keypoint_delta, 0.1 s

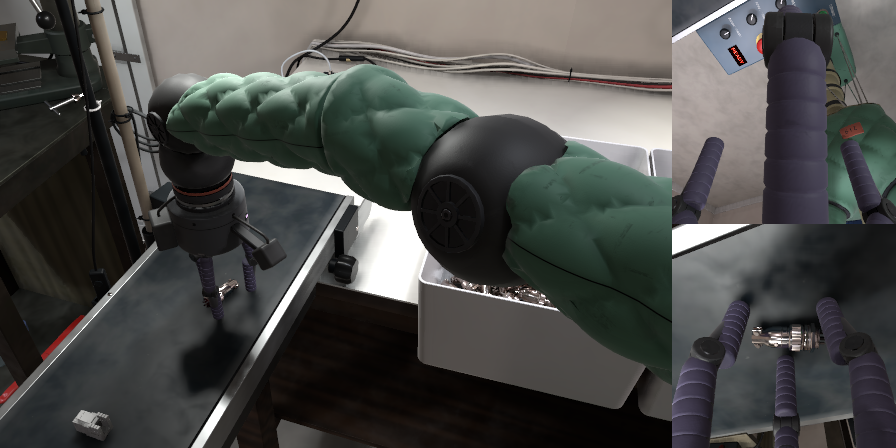R -149 533 529, 0 100 0, -13 1 -99, 51. L -224 193 25, 0 100 0, 33 0 94, 102. Camera 619, -2 63 77, 100 2 0

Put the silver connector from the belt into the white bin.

R499501500499501493501501509 L500500500500500500500500500
